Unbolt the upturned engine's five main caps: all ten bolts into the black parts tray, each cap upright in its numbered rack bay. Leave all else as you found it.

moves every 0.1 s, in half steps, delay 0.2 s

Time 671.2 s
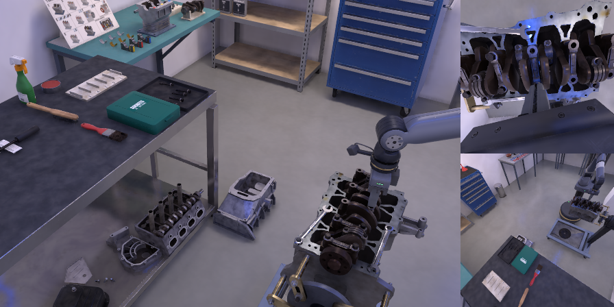C536 R600711478500600501532499595004e678620468

R502492500500534500500
R502496500500566502500
R502498502500594502500
R504498503500606500500
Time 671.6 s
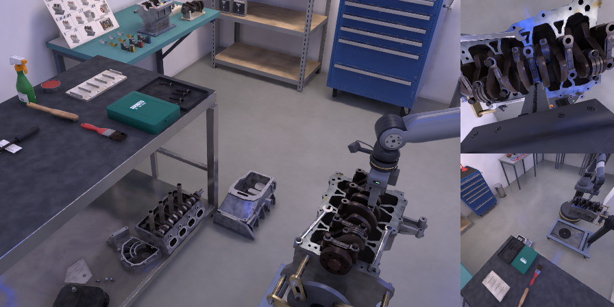C536 R600710477500600501564499577004e678620468

R504498501500608500500
R502498500500610500500
R502500500502608500500
R502500500502610500500
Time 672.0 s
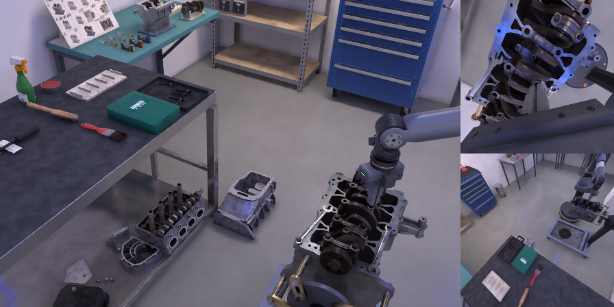C536 R600709478501600500600499506004e678620468

R502498500500610502500
R504498501500610502500
R504498501500608500500
R502498500500608500500
